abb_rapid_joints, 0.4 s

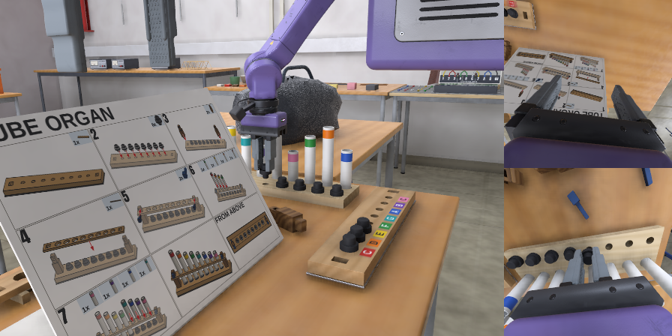R joints 109 26 30 96 97 45 -54, 490 -212 70, 0 0 -100, 100 7 0, 19. L joints 153 106 45 144 -27 -145 103, 301 330 327, 0 0 -100, 0 100 0, 94. Torso joints 817. Base. Camera -26 603 330, 54 -80 -27, -83 -55 -2
T_ROB_R: MoveAbsJ [108.7,26.3,29.6,96.1,96.9,45.1,-54.5], vmax, fine, tool0;
T_ROB_R: g_MoveTo 19.0;
T_ROB_L: MoveAbsJ [153.3,105.5,44.8,143.7,-26.6,-144.9,103.3], vmax, fine, tool0;
T_ROB_L: g_MoveTo 94.0;
Set_torso [816.5];
Set_base [0.0,0.0,0.0];

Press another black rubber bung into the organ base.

T_ROB_R: MoveAbsJ [115.2,26.2,29.1,105.3,94.6,45.7,-47.0], vmax, fine, tool0;
T_ROB_R: g_MoveTo 0.0;
T_ROB_L: MoveAbsJ [153.3,105.5,44.7,143.7,-26.6,-144.8,103.2], vmax, fine, tool0;
